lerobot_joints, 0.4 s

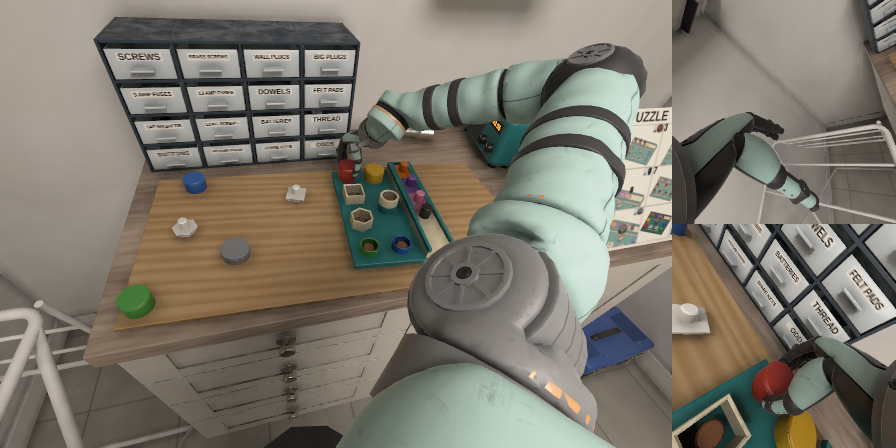R joints 57 111 -81 100 -111 32 -143, 428 -585 62, 2 1 -100, 92 -40 2, 40, tips 12 12 104, 20 64 106, 5 64 105. L joints 115 76 -69 105 125 -108 91, 481 201 369, 0 0 -100, -100 0 0, 81, tips 13 10 103, 18 -89 104, 3 -90 105. Torso joints 271. Base. Head -52 42. Camera 94 -67 490, 39 -58 -71, -78 -62 8
{"right_j1.pos": 57.5, "right_j2.pos": 110.6, "right_j3.pos": -80.6, "right_j4.pos": 99.5, "right_j5.pos": -110.7, "right_j6.pos": 31.9, "right_j7.pos": -143.1, "right_grip.pos": 50, "right_thumb_x.pos": 12.3, "right_thumb_y.pos": 11.6, "right_thumb_z.pos": 104.5, "right_index_x.pos": 19.9, "right_index_y.pos": 64.5, "right_index_z.pos": 105.6, "right_middle_x.pos": 4.9, "right_middle_y.pos": 64.2, "right_middle_z.pos": 105.2, "left_j1.pos": 115.2, "left_j2.pos": 75.5, "left_j3.pos": -68.5, "left_j4.pos": 104.9, "left_j5.pos": 125.4, "left_j6.pos": -107.9, "left_j7.pos": 91.1, "left_grip.pos": 100, "left_thumb_x.pos": 12.7, "left_thumb_y.pos": 10.3, "left_thumb_z.pos": 103.3, "left_index_x.pos": 17.8, "left_index_y.pos": -89.0, "left_index_z.pos": 104.3, "left_middle_x.pos": 3.4, "left_middle_y.pos": -89.5, "left_middle_z.pos": 105.2, "t1.pos": 271.2, "forward.pos": 0.0, "left.pos": 0.0, "turn_left.pos": 0.0, "pan.pos": -51.5, "tilt.pos": 42.3}

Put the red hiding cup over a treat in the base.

{"right_j1.pos": 56.2, "right_j2.pos": 109.3, "right_j3.pos": -81.3, "right_j4.pos": 99.0, "right_j5.pos": -113.0, "right_j6.pos": 30.0, "right_j7.pos": -139.9, "right_grip.pos": 31, "right_thumb_x.pos": 13.5, "right_thumb_y.pos": 28.5, "right_thumb_z.pos": 101.9, "right_index_x.pos": 18.8, "right_index_y.pos": 55.0, "right_index_z.pos": 104.2, "right_middle_x.pos": 4.9, "right_middle_y.pos": 55.9, "right_middle_z.pos": 103.0, "left_j1.pos": 115.1, "left_j2.pos": 75.5, "left_j3.pos": -68.5, "left_j4.pos": 104.9, "left_j5.pos": 125.4, "left_j6.pos": -107.9, "left_j7.pos": 91.1, "left_grip.pos": 100, "left_thumb_x.pos": 12.7, "left_thumb_y.pos": 10.3, "left_thumb_z.pos": 103.3, "left_index_x.pos": 17.8, "left_index_y.pos": -89.0, "left_index_z.pos": 104.3, "left_middle_x.pos": 3.4, "left_middle_y.pos": -89.5, "left_middle_z.pos": 105.2, "t1.pos": 271.2, "forward.pos": 0.1, "left.pos": 0.0, "turn_left.pos": 0.0, "pan.pos": -51.4, "tilt.pos": 42.2}
